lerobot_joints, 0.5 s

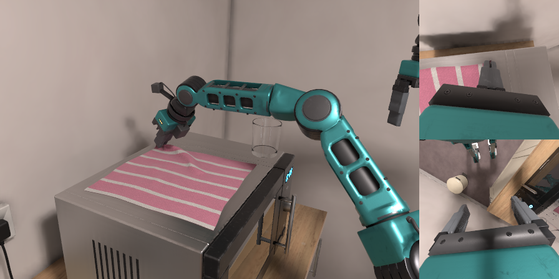R joints 158 4 -105 71 -23 105 -113, 282 29 452, 0 0 -100, 0 100 0, 94. L joints 132 6 127 54 47 52 -22, 612 536 314, 54 29 -79, 47 -88 0, 2. Torso joints 225. Camera -246 671 656, 89 -29 -36, -30 -95 3
{"right_j1.pos": 158.1, "right_j2.pos": 3.6, "right_j3.pos": -104.8, "right_j4.pos": 70.8, "right_j5.pos": -22.9, "right_j6.pos": 105.5, "right_j7.pos": -112.5, "right_grip.pos": 100, "left_j1.pos": 131.6, "left_j2.pos": 6.5, "left_j3.pos": 127.5, "left_j4.pos": 54.4, "left_j5.pos": 46.6, "left_j6.pos": 52.1, "left_j7.pos": -21.7, "left_grip.pos": 3, "t1.pos": 225.0}

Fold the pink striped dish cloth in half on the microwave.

{"right_j1.pos": 158.1, "right_j2.pos": 3.5, "right_j3.pos": -104.8, "right_j4.pos": 70.7, "right_j5.pos": -22.9, "right_j6.pos": 105.5, "right_j7.pos": -112.5, "right_grip.pos": 100, "left_j1.pos": 132.2, "left_j2.pos": 13.2, "left_j3.pos": 119.4, "left_j4.pos": 35.1, "left_j5.pos": 42.5, "left_j6.pos": 69.5, "left_j7.pos": -9.2, "left_grip.pos": 0, "t1.pos": 225.1}
